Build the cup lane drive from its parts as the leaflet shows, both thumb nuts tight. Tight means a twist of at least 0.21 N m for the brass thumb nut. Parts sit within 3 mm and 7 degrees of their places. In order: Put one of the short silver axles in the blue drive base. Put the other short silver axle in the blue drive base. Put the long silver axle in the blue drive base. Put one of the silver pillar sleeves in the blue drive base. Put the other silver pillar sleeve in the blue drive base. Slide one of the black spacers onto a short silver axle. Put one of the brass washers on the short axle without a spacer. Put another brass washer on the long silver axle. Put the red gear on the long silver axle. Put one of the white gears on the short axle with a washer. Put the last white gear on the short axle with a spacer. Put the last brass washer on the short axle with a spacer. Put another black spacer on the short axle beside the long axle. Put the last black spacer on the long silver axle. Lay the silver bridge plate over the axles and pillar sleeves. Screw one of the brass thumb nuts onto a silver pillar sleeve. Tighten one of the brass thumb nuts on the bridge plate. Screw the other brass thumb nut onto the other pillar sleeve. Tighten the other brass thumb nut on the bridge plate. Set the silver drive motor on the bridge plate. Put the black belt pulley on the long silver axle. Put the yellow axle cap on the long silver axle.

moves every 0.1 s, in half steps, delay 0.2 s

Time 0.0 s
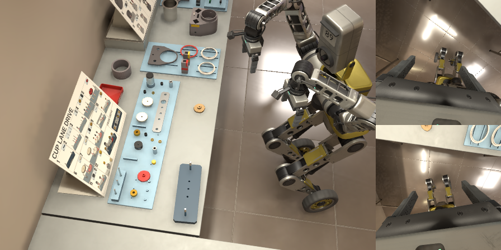C554 R562809554500600500481500598110e606773608 L593804483500600500481500598110e655777459

hold
R500496500 L500496500
R500488500e500488500 L500488500e500488500
R500478500e500476500 L500478500e500476500
R500468500e500466500 L500468500e500466500
R500458500e500462500 L500458500e498460501
R500448500e498458496 L500448500e497456503
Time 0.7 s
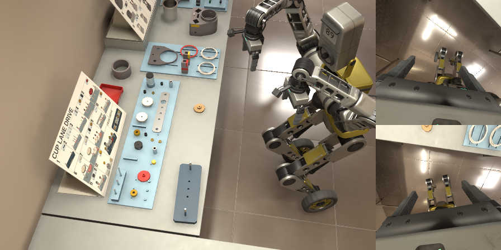C554 R562805554500600500481500598110e606770608 L593800483500600500481500598110e654774459

R500450500e499458498 L500450500e499456503
R500458500e500458500 L500458500e500458500
R500462500e500458500 L500462500e500460500
R500460500e500460500 L500460500e500460500
R500458500e500460500 L500460500e500460500
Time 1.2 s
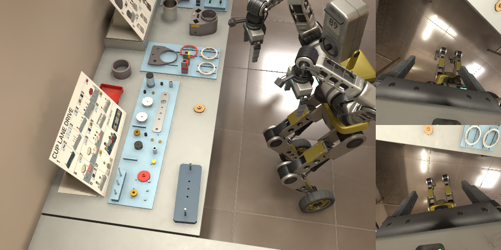C554 R562792554500600500481500598110e606759608 L593787483500600500481500598110e654763460

R500458500e500460500 L500458500e500460500
R500462500e500460500 L500462500e500460500
R500462500e500460500 L500462500e500460500
R500460500e500460500 L500460500e500460500
R500460500e500460500 L500460500e500460500
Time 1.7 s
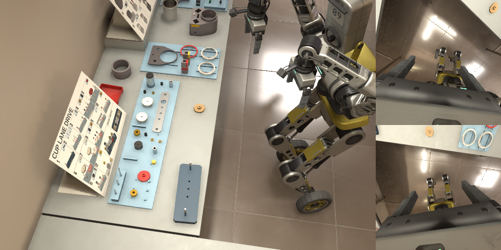C554 R562781554500600500481500598110e606748608 L593776483500600500481500598110e654751460

R500460500e500460500 L500460500e500460500
R500460500e500460500 L500460500e500460500
R500462500e500460500 L500462500e502460499
R500462500e500460500 L500462500e502460499
R500464500e501460502 L500464500e501460497
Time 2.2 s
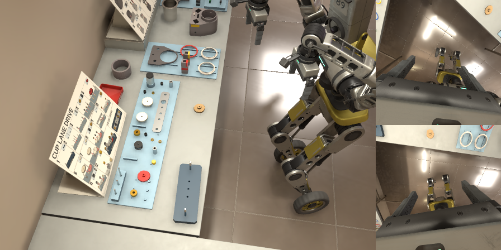C554 R562770554500600500481500598110e606737608 L593765483500600500481500598110e654740460

R500470500e500460504 L500470500e502462495
R500480500e500470504 L500480500e502472495
Re501486502
L500498500
hold
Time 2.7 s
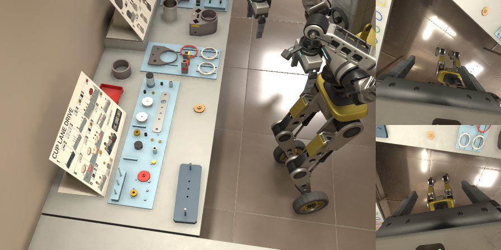C554 R562762554500600500481500598110e606726608 L593757483500600500481500598110e654730459

hold
R500498500
hold
B501500504
B504500513
B508500523
B511500532
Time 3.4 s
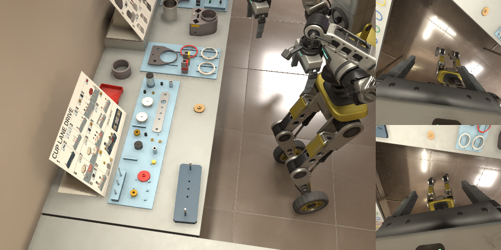C554 R562762554500600500480500598110e605726608 L593757483500600500480500598110e655730459

R499500498 L499500498 B513501541
B515501550
B518501557
R499500498 B520501563
L499500498 B522501568
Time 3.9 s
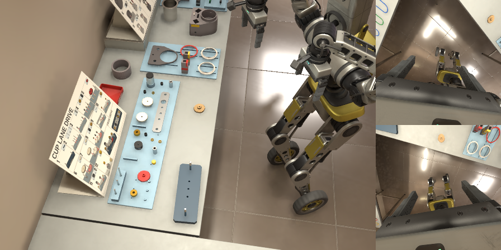C554 R557762536500600500465500594110e589726594 L599757471500600500465500594110e665730457

R501500497 B523501573
L502500499 B524502576
B524502578
B525502578
B525502577
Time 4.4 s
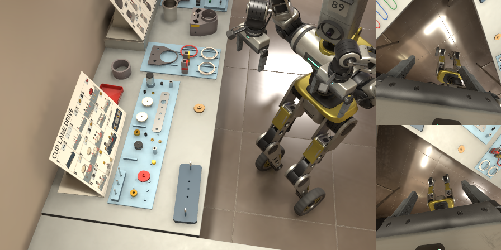C554 R554762507500600500443500582110e573726574 L611757454500600500443500582110e677730456

B524502576
B523501573
B522501569
B520501563
B518501557
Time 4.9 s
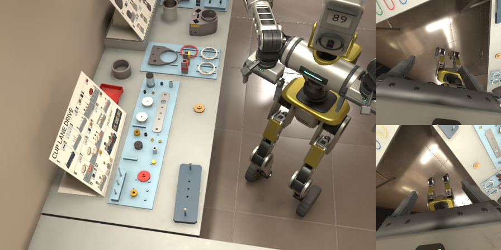C554 R560762472500600500421500562110e559726542 L630757439500600500421500562110e693730461

B515501549
B513501541
R499500503 B510500533
R498500501 L498500501 B507500524
B504500513
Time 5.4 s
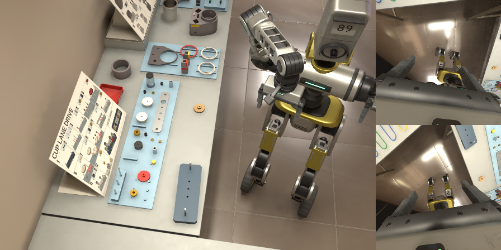C554 R571762450500600500410500544110e555726518 L646757432500600500410500544110e703730466

R499498503 L498500501 B503500503
B508500492
B518500480
R496502495 B529499469
L495502493 B539498458
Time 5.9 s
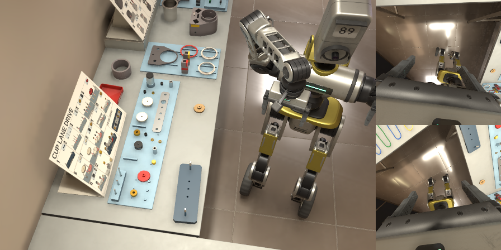C554 R573762446500600500409500541110e554726512 L649757430500600500409500541110e704730466

R495502498 B548498449
B555498441
L497500499 B560497435
B563496432
B565495431
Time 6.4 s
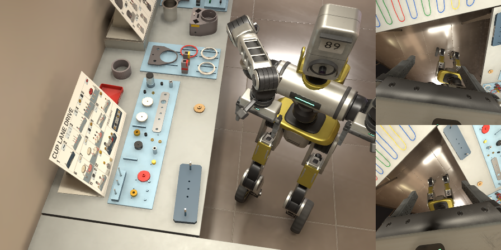C554 R548762437500600500417500556110e541726506 L620757408500600500417500556110e681730434

B564496431
B561496434
B556497439
B549497446
B541498455
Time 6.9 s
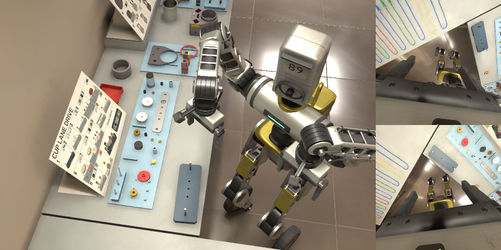C554 R508762431500600500435500576110e519726500 L570757384500600500435500576110e636730394

B532499465
B522499476
L504500500 B511500488
R504498500
L506498499
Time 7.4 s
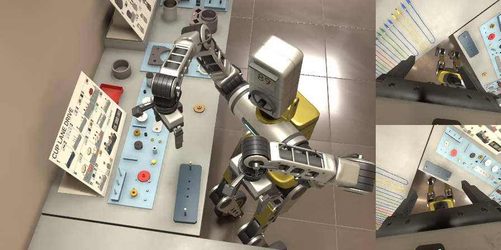C554 R483762433500600500448500585110e505726499 L536757377500600500448500585110e603730375

hold
hold
R496504500500500500460
R490516502500500500460e485506506
R480532504500502500460e466516512
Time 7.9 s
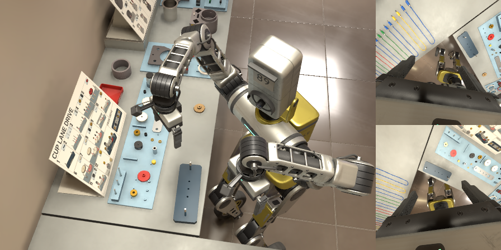C554 R483762433500600500448500585110e506726499 L537757377500600500448500585110e603730375

R466556506500504500460e449526518
R454574509500504500460e440536521
R449582509500504500481e441538521
R447584509500506500500e452534516
R447584509500506500500e463530511
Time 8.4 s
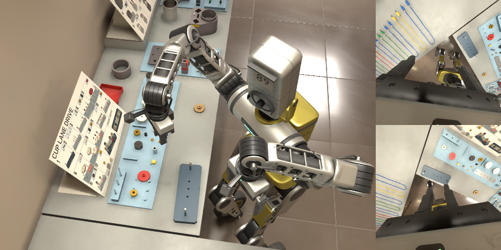C554 R476774434500600500450500586028e495731502 L537757377500600500448500585110e603730375

R447584509500506500500e458538509
R447584509500504500500e454546509
R447584509500504500500e457546507
R447586509500506500500e457552507
R447584509500506500500
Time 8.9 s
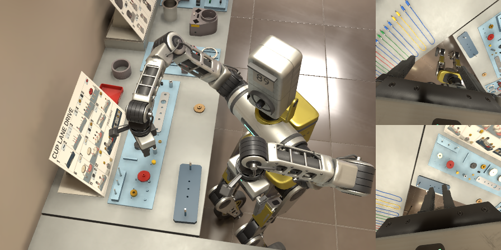C554 R461797437500600500454500589019e483742505 L537757377500600500448500585110e603730375

R447584509500504500500
R449584509498504501500e470550500
R447584509498506501500e470556500
R447584509501506502500e473556494
R447584509501504502500e478552490
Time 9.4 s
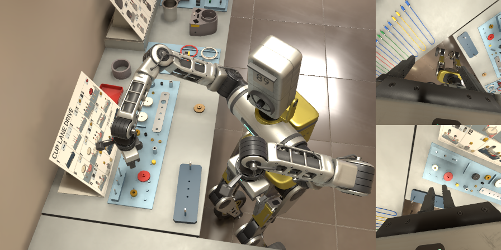C554 R445823439501600500459500591019e471759505 L537757377500600500448500585110e603730375

R449582509498504501500e479556492
R454578509500504500500e481562491
R460570508500504500500e486552488
R473552503
R487534501499502503500
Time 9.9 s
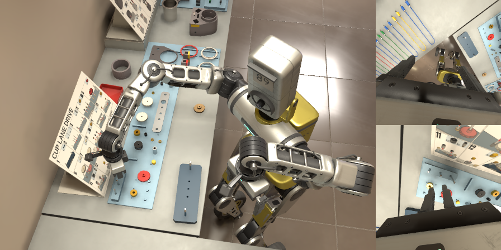C554 R432844442501600500463500593019e466773503 L537757377500600500448500585110e603730375

R496516502
R498504501
hold
hold
hold
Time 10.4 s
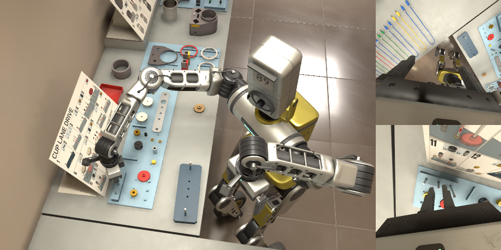C554 R429853443500600500464500593019e465778502 L537757377500600500448500585110e603730375

hold
R502500499
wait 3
R503512501
R503526503502500499500
R502540504
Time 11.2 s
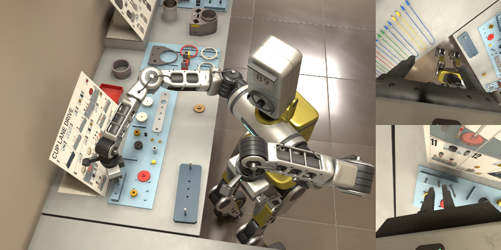C554 R429853442500600500464500593019e465778502 L537757377500600500448500585110e603730375

R500544500
R500536500
R500524500
hold
hold
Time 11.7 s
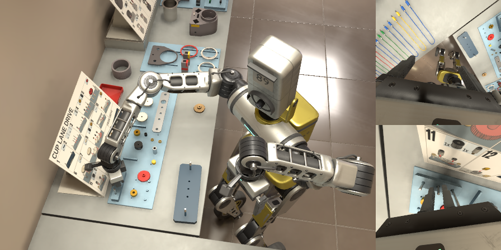C554 R429862443500600501464500593019e464782500 L537757377500600500448500585110e603730375

R500500500
hold
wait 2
R500500500500500500481
hold
hold
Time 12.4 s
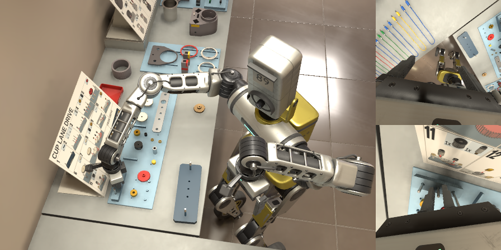C554 R429864443500600501464500593019e464783500 L537757377500600500448500585110e603730375

hold
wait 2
R500478500
R500454500
R500426500
R504408500
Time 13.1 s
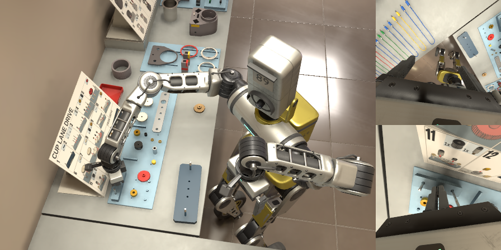C554 R429859443500600500464500593004e464781501 L537757377500600500448500585110e603730375

R522408495500492500500e510450513
R544424490500482500500e513450514
R572454486502472499500e511462515
R595482483501464497500e508474514
R602498480499460498500e506482508
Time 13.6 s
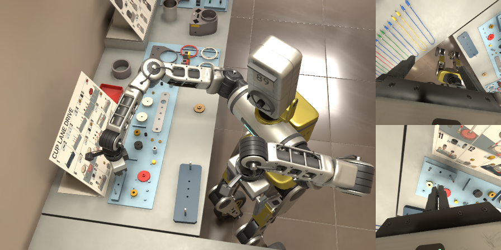C554 R436838441499600500456500590004e467770505 L537757377500600500448500585110e603730375

R604500479499460498500e506482499
R606500479500460500500
R606500479500458500500
R604502479499458498500
R602504480501460497500
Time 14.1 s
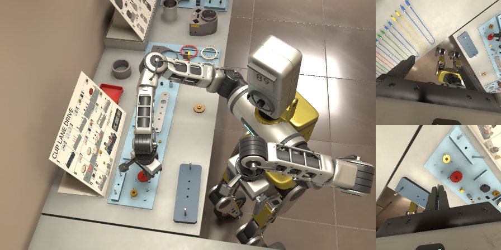C554 R465837436499600500425499566004e469764506 L537757377500600500448500585110e603730375

R599514482502462499500e511490459
R591528483500466500500e509496455
R568542486499474498500e504510459
R545554489499482498500
R528562495499488498500
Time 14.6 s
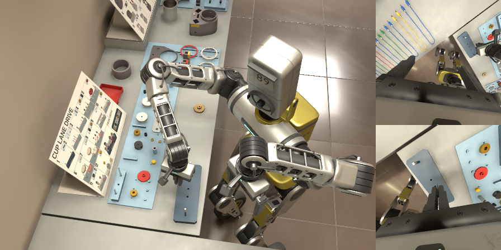C554 R493843430500600501406499534004e471763494 L537757377500600500448500585110e603730375

R516562497500494500500
R508552499
R502538499500498500500
R500518500
hold
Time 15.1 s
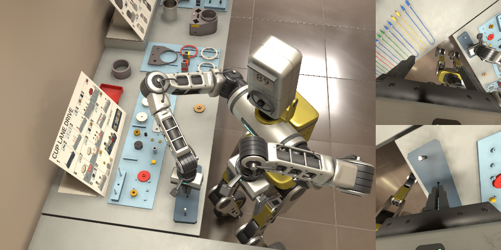C554 R498857429500600501404500528004e470769488 L537757377500600500448500585110e603730375

R500500500
hold
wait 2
R499504503498502501500
R500508504
R501508502
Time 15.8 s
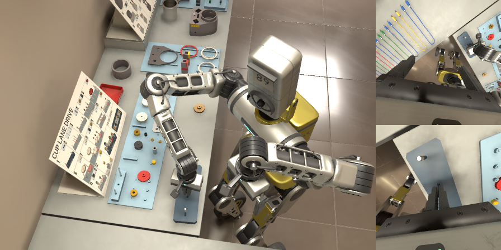C554 R497859430500600500404500528004e470771487 L537757377500600500448500585110e603730375

R500508500
R500510500
R500510500
R500510500
R500510500
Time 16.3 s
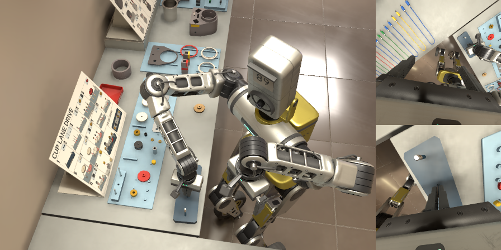C554 R498862430500600500404500528004e470772487 L537757377500600500448500585110e603730375

R500510500
hold
R500502500
hold
hold
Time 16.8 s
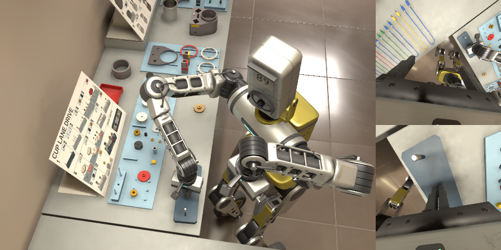C554 R498864430500600500404500528004e470773486 L537757377500600500448500585110e603730375

R500500500500500500510
hold
hold
hold
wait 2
R500498500500500500504
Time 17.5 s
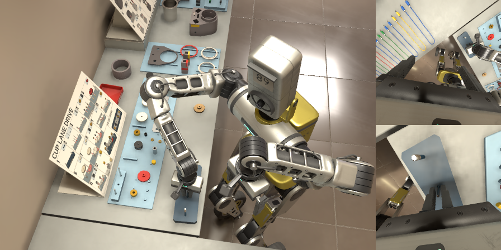C554 R498864430500600500404500528014e470773486 L537757377500600500448500585110e603730375

R500482500
R497462499e503474512
R483442501500506500500e504464524
R466432502500512500500
R438448503500522500500
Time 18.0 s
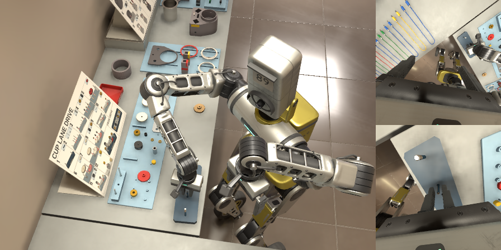C554 R497859430500600500404500528018e470771487 L537757377500600500448500585110e603730375

R413474505500532500500
R402492505500538500500
R399498504500538500500
R399500504500538500500e494510511
R400502506500538500500
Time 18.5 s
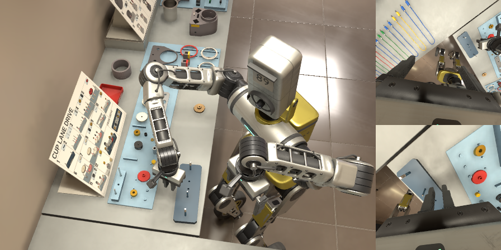C554 R476848431500600500416500554018e468768499 L537757377500600500448500585110e603730375

R401500503500538500500
R401500503500538500500
R399500504501538502500
R402502505501538502500
R412506503501534502500
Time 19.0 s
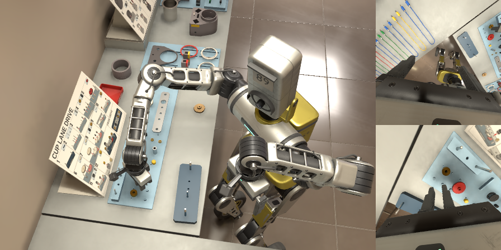C554 R451848432501600500438501578018e467772499 L537757377500600500448500585110e603730375

R425512502501528502500
R448518500499518503500
R474520500499510503500
R491512499
hold
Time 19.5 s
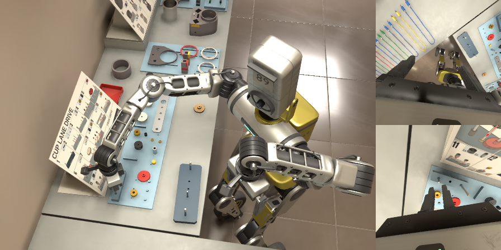C554 R429851433500600500463500593018e466780492 L537757377500600500448500585110e603730375

R500500500500500500500
hold
hold
R500514500
R499528498500498500500
R501540497
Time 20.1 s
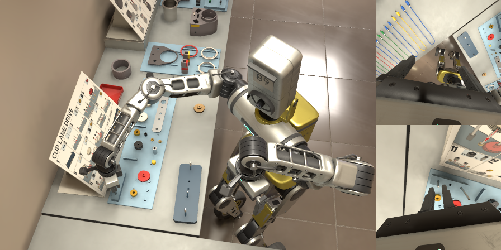C554 R428852433500600500465500594018e466781492 L537757377500600500448500585110e603730375

R502544499e499516487
R501538502
R500524500
R500512500
hold
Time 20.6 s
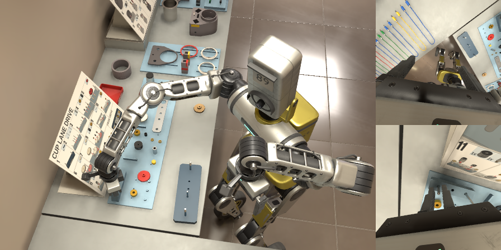C554 R428863433500600500464500593018e466786490 L537757377500600500448500585110e603730375

hold
R500500500500500500481
hold
hold
hold
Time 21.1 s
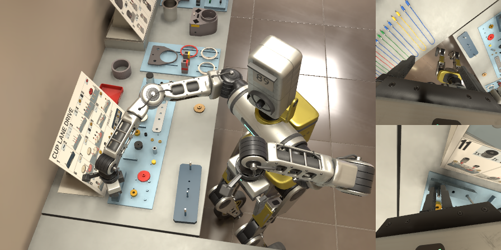C554 R428864433500600500464500593005e466786490 L537757377500600500448500585110e603730375

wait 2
R500478500
R502454499
R516432502500494500500
R536420502500484500500
R565434505500472500500
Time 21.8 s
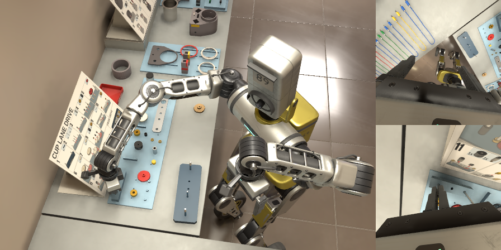C554 R428857433500600500463500593004e466783491 L537757377500600500448500585110e603730375

R590460507501464497500
R602484509501460497500
R606496509502456499500e505470528
R606500509500456500500e506474519
R608500508499456498500e506480513
